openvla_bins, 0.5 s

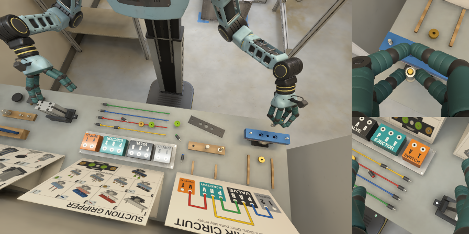R -463 -93 602, 26 84 47, -94 34 -8, 112, tips 19 -66 131, 19 66 131, -19 66 131, -19 -66 131. L 438 23 650, 20 88 43, -97 25 -5, 0, tips 19 6 129, 19 -7 128, -19 -12 131, -19 13 131. Base. Camera 803, -4 -34 -94

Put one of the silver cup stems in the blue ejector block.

128 128 128 128 128 128 255 128 128 128 128 128 128 128 128 128 128 128 128 134 158 128 128 129 128 1 128 128 128 128 128 128 128 128 128 128 128 128 128 128 128
